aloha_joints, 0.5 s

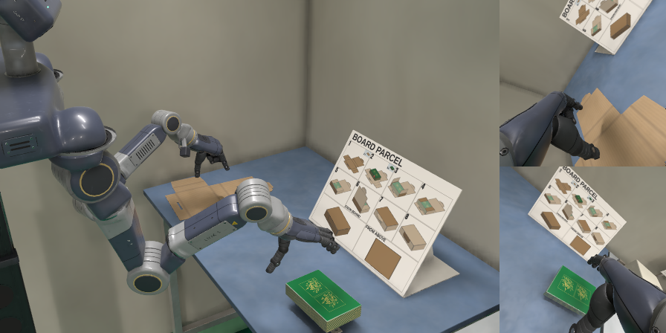R joints -7 24 36 106 7 -92 -30, 494 -311 167, 4 1 -100, 100 3 4, 96, tips 15 -29 113, 21 124 112, 4 124 113, -12 123 111, -29 119 90. L joints -19 20 32 98 -2 -72 -34, 550 259 128, 14 23 -96, -97 23 -9, 55, tips 15 1 126, 15 -94 127, 6 -44 73, -10 -40 65, -21 -39 59. Torso joints 644. Base. Camera -106 -1206 955, 42 78 -45, 87 -48 -2
[-0.328, 0.354, 0.565, 1.713, -0.034, -1.250, -0.589, 0.57, 0.015, 0.001, 0.126, 0.015, -0.094, 0.127, 0.006, -0.044, 0.073, -0.010, -0.040, 0.065, -0.021, -0.039, 0.059, -0.118, 0.414, 0.626, 1.854, 0.116, -1.601, -0.524, 1.00, 0.015, -0.029, 0.113, 0.021, 0.124, 0.112, 0.004, 0.124, 0.113, -0.012, 0.123, 0.111, -0.029, 0.119, 0.090, 0.644, 0.000, 0.000, 0.000]

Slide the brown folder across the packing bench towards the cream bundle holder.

[-0.158, 0.364, 0.541, 1.554, 0.223, -1.202, -1.124, 0.57, 0.014, 0.000, 0.124, 0.015, -0.098, 0.125, 0.006, -0.044, 0.075, -0.010, -0.040, 0.067, -0.021, -0.039, 0.059, -0.078, 0.452, 0.627, 1.694, 0.134, -1.477, -0.582, 1.00, 0.015, -0.026, 0.115, 0.021, 0.120, 0.114, 0.003, 0.123, 0.113, -0.012, 0.120, 0.114, -0.028, 0.117, 0.093, 0.644, 0.000, 0.000, 0.000]
